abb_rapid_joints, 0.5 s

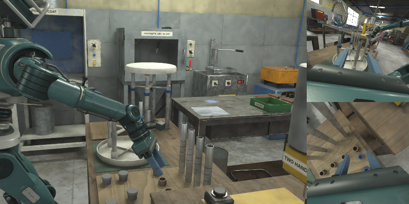R joints 79 103 -105 106 -128 48 69, 344 -615 166, 37 -38 -85, -72 -69 0, 51. L joints 68 59 -101 90 11 54 -127, 458 143 250, 12 -99 0, -99 -12 0, 56. Torso joints 405. Base. Camera -176 -1268 607, 58 78 -25, 81 -59 2
T_ROB_R: MoveAbsJ [78.9,103.2,-105.3,106.4,-128.5,47.7,69.4], vmax, fine, tool0;
T_ROB_R: g_MoveTo 51.3;
T_ROB_L: MoveAbsJ [67.9,59.2,-100.7,90.4,11.2,53.8,-127.5], vmax, fine, tool0;
T_ROB_L: g_MoveTo 55.6;
Set_torso [405.0];
Set_base [0.0,0.0,0.0];

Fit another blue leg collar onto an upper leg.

T_ROB_R: MoveAbsJ [70.9,90.9,-117.2,95.2,-144.6,33.3,92.4], vmax, fine, tool0;
